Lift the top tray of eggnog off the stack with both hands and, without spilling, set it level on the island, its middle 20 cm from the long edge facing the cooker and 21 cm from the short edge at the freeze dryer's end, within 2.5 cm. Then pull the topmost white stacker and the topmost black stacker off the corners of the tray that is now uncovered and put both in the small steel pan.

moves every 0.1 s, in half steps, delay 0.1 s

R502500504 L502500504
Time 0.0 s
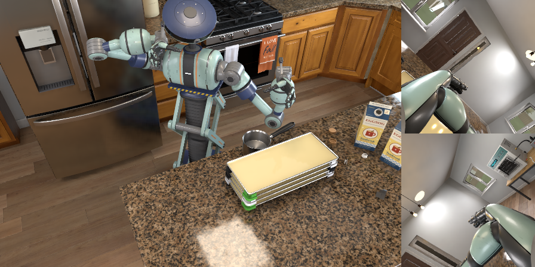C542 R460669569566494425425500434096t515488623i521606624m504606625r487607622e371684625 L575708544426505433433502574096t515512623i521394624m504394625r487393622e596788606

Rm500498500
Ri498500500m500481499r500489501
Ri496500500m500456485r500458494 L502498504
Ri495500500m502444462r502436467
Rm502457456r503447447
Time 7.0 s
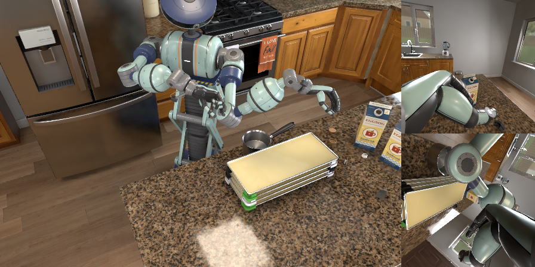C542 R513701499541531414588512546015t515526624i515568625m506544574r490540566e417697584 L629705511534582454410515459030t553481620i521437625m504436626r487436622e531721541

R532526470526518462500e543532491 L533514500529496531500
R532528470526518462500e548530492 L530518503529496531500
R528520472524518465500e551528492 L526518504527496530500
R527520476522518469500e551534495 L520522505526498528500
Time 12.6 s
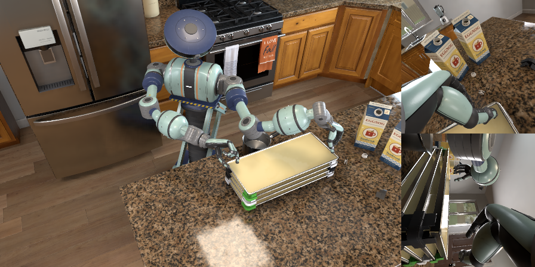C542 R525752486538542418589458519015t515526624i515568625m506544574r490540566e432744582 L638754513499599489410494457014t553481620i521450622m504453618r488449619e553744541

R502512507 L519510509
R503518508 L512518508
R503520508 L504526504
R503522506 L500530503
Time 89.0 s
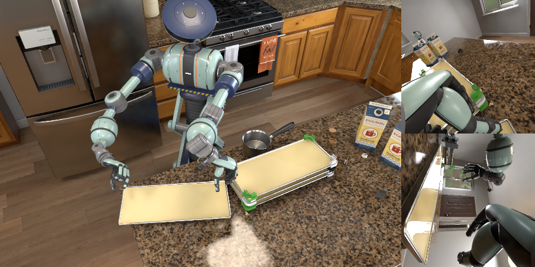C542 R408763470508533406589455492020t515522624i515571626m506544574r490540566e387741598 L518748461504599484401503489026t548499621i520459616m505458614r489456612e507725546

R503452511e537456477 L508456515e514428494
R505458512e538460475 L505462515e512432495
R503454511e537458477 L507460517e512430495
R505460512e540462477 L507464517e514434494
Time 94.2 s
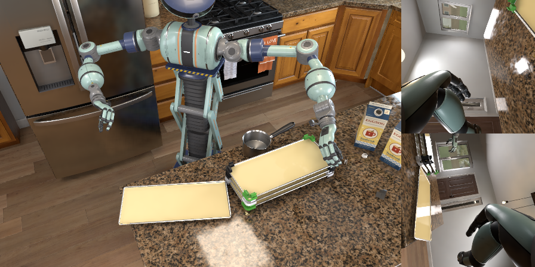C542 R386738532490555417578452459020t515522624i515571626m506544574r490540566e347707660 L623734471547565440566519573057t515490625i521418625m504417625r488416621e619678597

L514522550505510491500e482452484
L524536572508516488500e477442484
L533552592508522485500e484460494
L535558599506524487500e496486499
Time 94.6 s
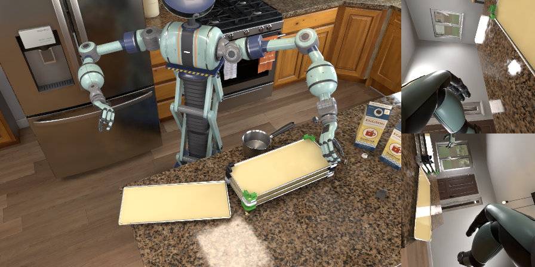C542 R386738532490555417578452459020t515522624i515571626m506544574r490540566e347707660 L628741483546564439573511567057t515490625i521418625m504417625r488416621e616665599

L536556592502524489500
L531552579501520490500
L526546567501516490500
L520536556500514492500
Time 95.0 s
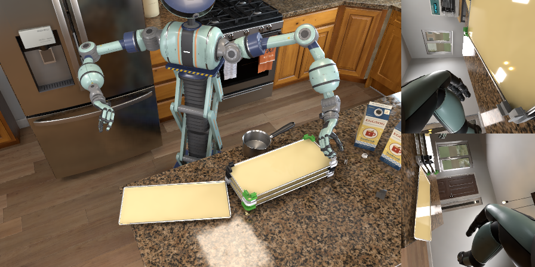C542 R386738532490554417578452459020t515522624i515571626m506544574r490540566e347707660 L636753502541560431585503553057t515490625i521418625m504417625r488416621e616665602

L515528546500512492500
L510518531500508494500
L507510517
hold
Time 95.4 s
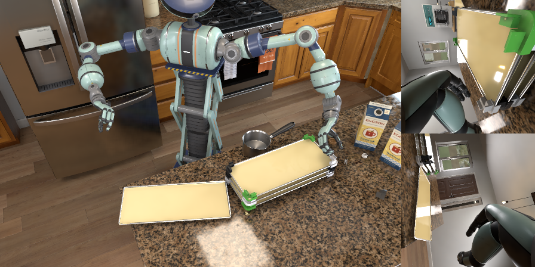C542 R386738532490554417578452459020t515522624i515571626m506544574r490540566e347707660 L638757508539558428588500548057t515490625i521418625m504417625r488416621e617666603

hold
hold
hold
hold
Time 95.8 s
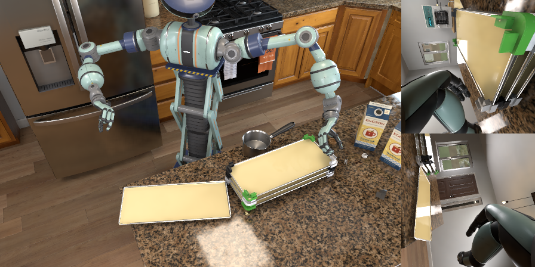C542 R386738532490555417578452459020t515522624i515571626m506544574r490540566e347707660 L638757508539558429588500548057t515490625i521418625m504417625r488416621e617666602

hold
R502498504 L500500503
R502498504
R502498504
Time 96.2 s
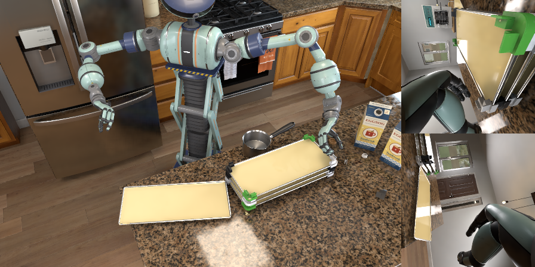C542 R386738532490554417578452459020t515522624i515571626m506544574r490540566e347707660 L638757508539558429588500548057t515490625i521418625m504417625r488416621e617666602

L499500504
hold
L500500503t500499500i500501500m500501500r500501500
L500508500t500496500i500504500m500504500r500504500
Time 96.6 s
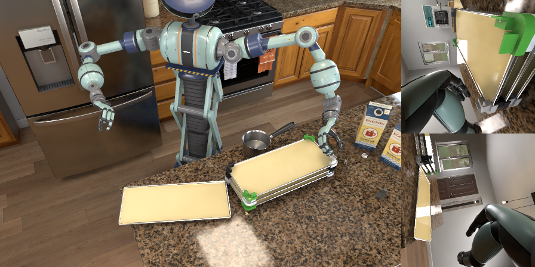C542 R386738532490555417578452459020t515522624i515571626m506544574r490540566e347707660 L638758509539558429588500548057t515490625i521418625m504417625r488416621e617666603

L500520497t500495500i500505500m500505500r500505500
L498528496i500505500m500505500r500505500
L500530497t500496500i500505500m500505500r500505500
L500522500t500496500i500505500m500505500r500505500
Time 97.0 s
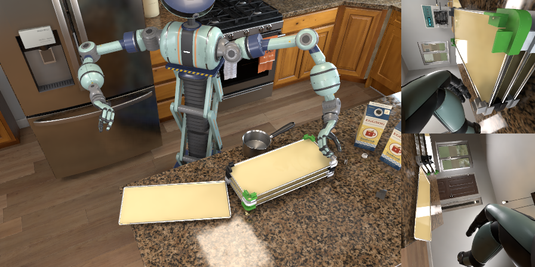C542 R386738532490555417578452459020t515522624i515571626m506544574r490540566e347707660 L638763507539558429588500548047t515485625i521423625m504423625r488422621e618671601

L499514501t500496500i500504500m500505500r500505500
R502498504 Lt500496500i500504500m500505500r500505500
L499502504t500496500i500504500m500505500r500505500
Lt500496500i500504500m500505500r500505500
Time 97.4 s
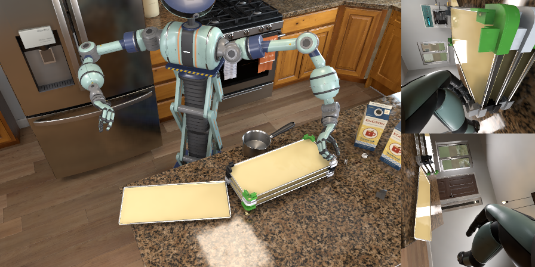C542 R386738532490554417578452459020t515522624i515571626m506544574r490540566e347707660 L638765507539558429588500548037t515481625i521428625m504428625r488428621e618672600

Lt500495500i500504500m500505500r500505500
Lt499495500i500504500m500505500r500505500
Lt499495500i500504500m500505500r500505500
L500496503t500495500i500504500m500505500r500505500
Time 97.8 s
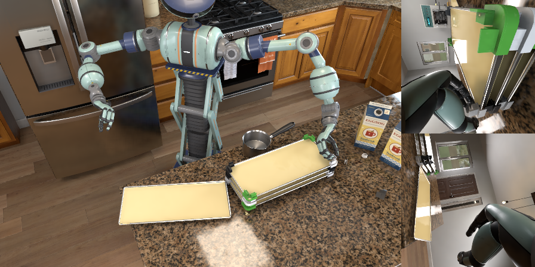C542 R386738532490555417578452459020t515522624i515571626m506544574r490540566e347707660 L638765507539558429588500548025t515475625i521434625m504435625r488435621e618672600

L500490503t500495500i500504500m500505500r500505500
L500484503t500495500i500504500m500505500r500505500
L499480504t500495500i500504500m500505500r500505500
L499476504t500495500i500504500m500505500r500505500
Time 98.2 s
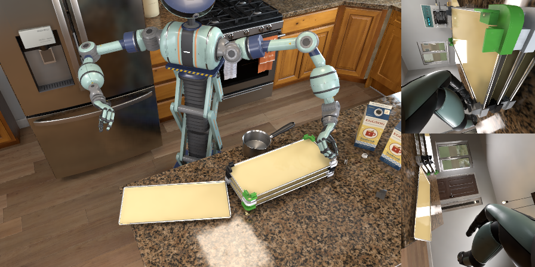C542 R386738532490555417578452459020t515522624i515571626m506544574r490540566e347707660 L638763507539558429588500548015t515469625i521438625m504440625r488440622e618670601

L499472504t500495500i500504500m500505500r500505500
L502470504t500495500i500504500m500505500r500505500
L502470504t500494500i500504500m500505500r500505500
L500474503t500494500i500504500m500504500r500504500e492490488
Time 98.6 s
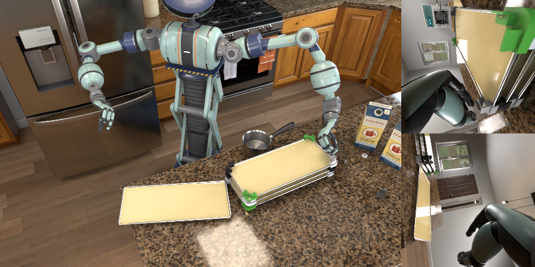C542 R386738532490554417578452459020t515522624i515571626m506544574r490540566e347707660 L638756507539558429588500548003t515463625i521443625m504447626r488447622e617665603

L500478503t500494500i500505500
L497488503i500505500
L500494503t500497499i500501500
Lt501491497i500504498m500502499
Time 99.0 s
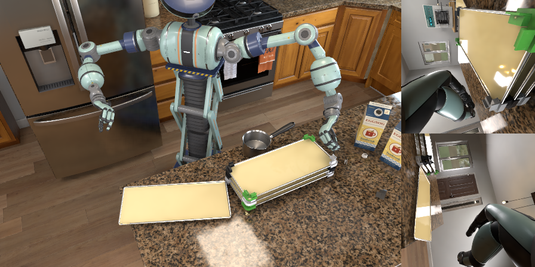C542 R386738532490555417578452459020t515522624i515571626m506544574r490540566e347707660 L637753507539558429588500548000t515458625i521447626m504449626r488449622e616663603

Lt501486495i500507497m500504498
Lt502479491i499511495m501506497
L499502504499500501500t502486494i499507497m501501498r500497500
L500506506499498504500t501504499i500495500m500490501r499488501
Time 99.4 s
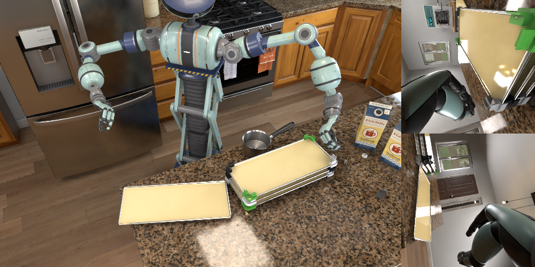C542 R386738532490554417578452459020t515522624i515571626m506544574r490540566e347707660 L638753507539558429588500548000t515454624i521447625m504451625r488449622e616663603

L500512506497494506500t500521501i500485501m500476503r500483501
L500518506496494507500t500525501i500484500m500481501r500481500
L499526504496494507500i500485500m500486499
L500530506496494507500
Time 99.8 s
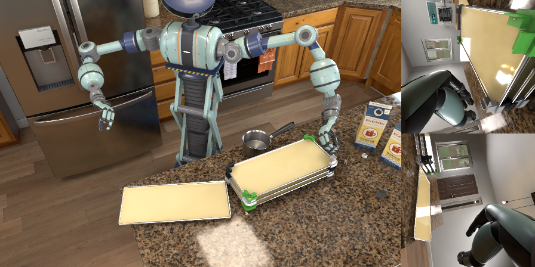C542 R386738532490554417578452459020t515522624i515571626m506544574r490540566e347707660 L638757508539559429585506552031t515476624i521431626m504429626r487429622e617667603

L499530504497496506500
L500532503497498503500
L500528503499498501500
L499524504
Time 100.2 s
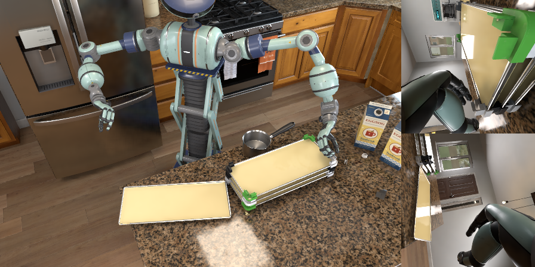C542 R386738532490555417578452459020t515522624i515571626m506544574r490540566e347707660 L637763508539559429584510554037t515479624i521427625m504427625r487427622e619672601

L502514504
hold
hold
Lt500499500i500501500r500501500
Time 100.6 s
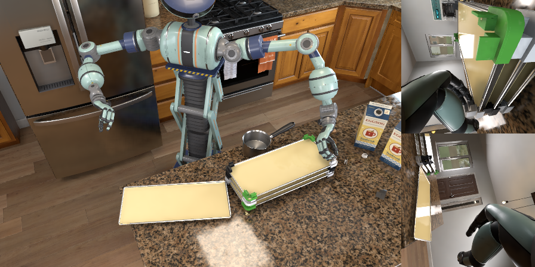C542 R386738532490555417578452459020t515522624i515571626m506544574r490540566e347707660 L638766508539559429584510554037t515479624i521427625m504427625r487427622e619673601

Lt500496500i500504500m500504500r500505500
Lt500495500i500505500
Li500505500m500505500r500505500
Lt500496500i500505500m500505500r500506500
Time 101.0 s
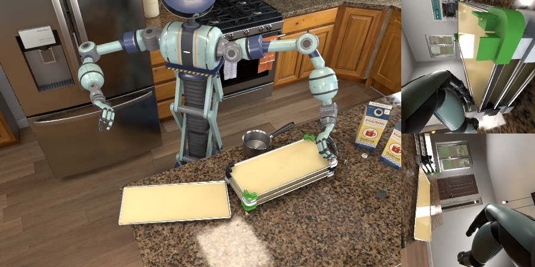C542 R386738532490554417578452459020t515522624i515571626m506544574r490540566e347707660 L637766508539559429584510554030t515476624i521431625m504431625r487431622e619673601

Lt500497500i500505500m500505500r500506500
Lt500497500i500505500m500505500r500506500
Lt500496500i500505500m500505500r500506500
Li500505500m500505500r500506500
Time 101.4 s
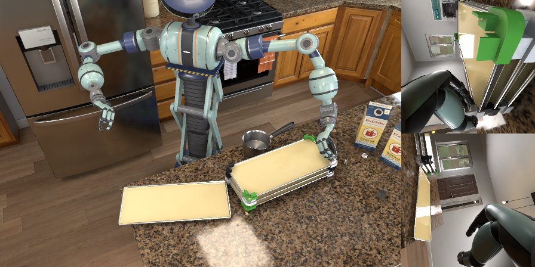C542 R386738532490554417578452459020t515522624i515571626m506544574r490540566e347707660 L637766508539559429584510554021t515472624i521437626m504436625r487438622e619673601

Lt500496500i500506500m500505500r500506500
Lt500496500i500506500m500505500r500506500
Lt500496500i500506500m500505500r500506500
L500500503t499496500i500500499m500505500
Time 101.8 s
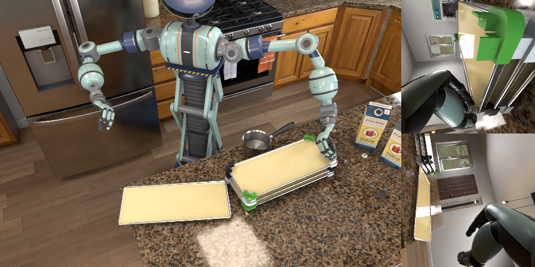C542 R386738532490554417578452459020t515522624i515571626m506544574r490540566e347707660 L637766508539559429584510554010t515468624i521442626m504443625r487446622e619673601

Lt500501500m500505500
Lt500498500i499502499m500503500r500502500
Lt501491497i499510498m500501499r500502500
Lt502482494i499514496m500502498
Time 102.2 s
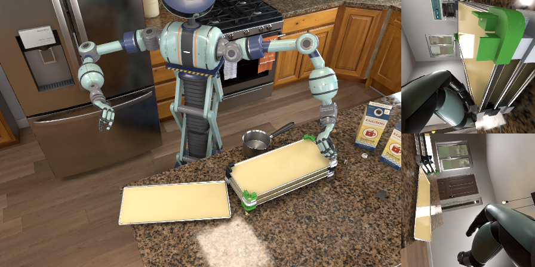C542 R386738532490554417578452459020t515522624i515571626m506544574r490540566e347707660 L637766508539559429584510554008t515467625i521442626m504448625r487449622e619673601

Lt502478491i499516494m500503497
Lt502479492
Li499517494r500501500
L500498503t503481493
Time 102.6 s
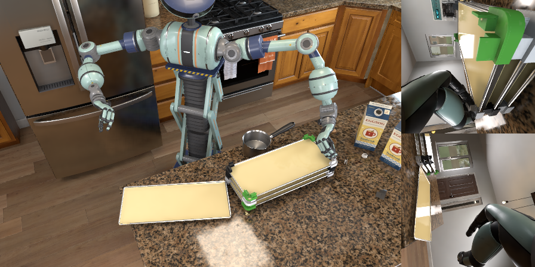C542 R386738532490554417578452459020t515522624i515571626m506544574r490540566e347707660 L637766508539559429584510554003t514464624i522443626m504449623r487450622e619673601

L500494503
L500488503
L502484504
L502482504
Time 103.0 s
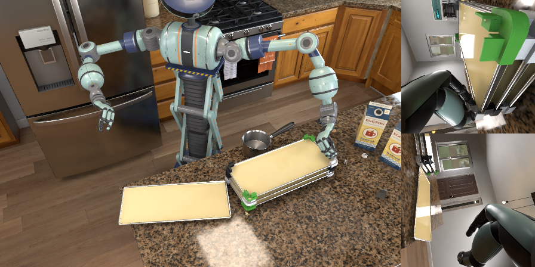C542 R386738532490555417578452459020t515522624i515571626m506544574r490540566e347707660 L637764508539559429584510554003t514464624i523444627m504448623r487451622e619672602

L501478501
L500476503t505481493i496516493m501504498
L499474504
L500472503
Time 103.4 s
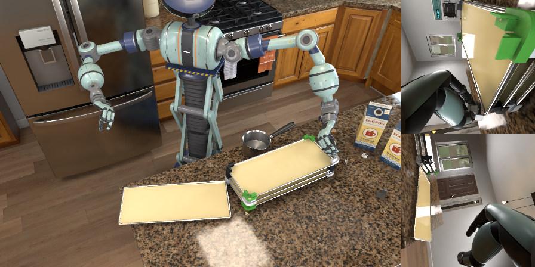C542 R386738532490554417578452459020t515522624i515571626m506544574r490540566e347707660 L637759508539559429583509554003t513464624i522444627m504448623r487451622e618668603

L500474503
L500480503
L500486503t506481494i500518493m500502500
L500492503
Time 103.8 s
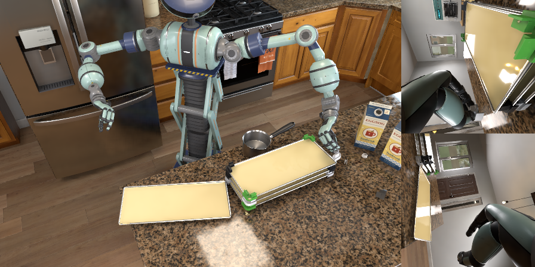C542 R386738532490554417578452459020t515522624i515571626m506544574r490540566e347707660 L637754508539559429584510554003t514464624i520443627m505449623r487451622e617665604

hold
hold
L486500512500504500500
L468500520503508500500
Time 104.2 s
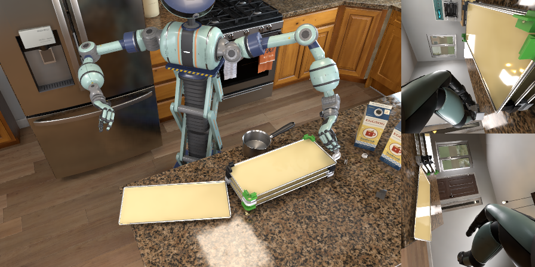C542 R386738532490555417578452459020t515522624i515571626m506544574r490540566e347707660 L636754508538559429584510553003t515464624i521443627m505448624r487451622e617664605

L446500530504510498500
L428500538506514497500
L413500546508518497500t505482493i498519492e489474503
L405502549510520498500e487472499
